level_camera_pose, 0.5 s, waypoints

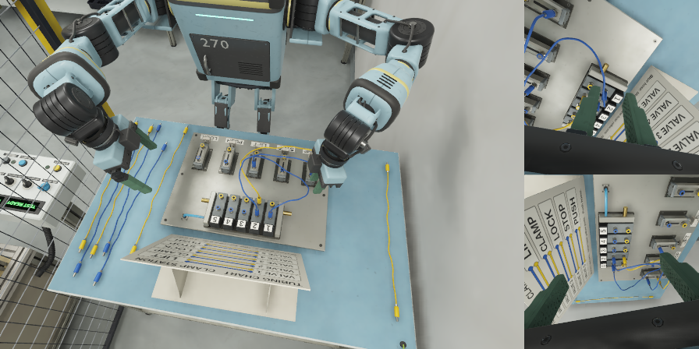R -258 573 364, 37 93 4, -9 -1 100, 110. L 151 674 377, -13 99 -3, 12 -1 -99, 29. Base. Camera 911, 1 86 51, 100 -1 0
R435643341537593504491499600110 L538668344487599497512499401029 B500500500

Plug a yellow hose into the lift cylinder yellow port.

L577670352518598512557499418029
